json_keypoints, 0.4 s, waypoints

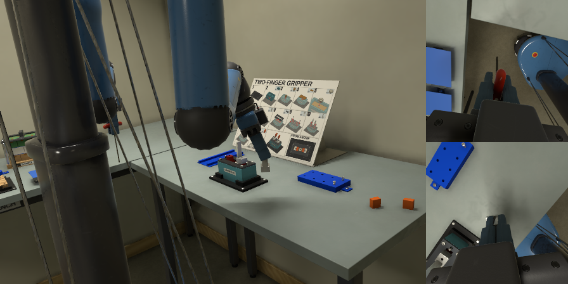R 323 -149 937, 21 -28 -94, -80 -60 0, 6. L 253 469 959, 0 0 -100, -16 -99 0, 16. Base. Camera -410 -699 1238, 68 68 -27, 68 -72 -10
{"right": {"points": [298.3, -116.3, 1050.0, 333.6, -141.6, 937.4, 312.8, -157.2, 937.4]}, "left": {"points": [253.2, 469.1, 1079.2, 250.2, 451.3, 959.3, 255.7, 486.5, 959.2]}, "base": [0.0, 0.0, 0.000]}

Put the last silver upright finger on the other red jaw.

{"right": {"points": [295.9, -37.6, 1054.5, 337.8, -45.7, 941.9, 329.2, -63.8, 941.8]}, "left": {"points": [253.2, 469.2, 1079.3, 250.7, 454.8, 959.3, 255.2, 483.2, 959.2]}, "base": [0.0, 0.0, 0.001]}
